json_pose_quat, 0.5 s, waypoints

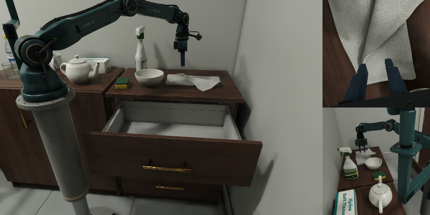R 668 16 303, 6 -3 -100, -70 -71 -2, 30. Camera -82 -727 591, 55 69 -47, 78 -63 0
{"arm": {"position": [0.668, 0.016, 0.303], "rotation": [0.004, 0.924, -0.380, 0.033], "gripper": 0.030}}

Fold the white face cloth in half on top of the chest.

{"arm": {"position": [0.646, -0.145, 0.318], "rotation": [0.009, 0.903, -0.430, 0.012]}}
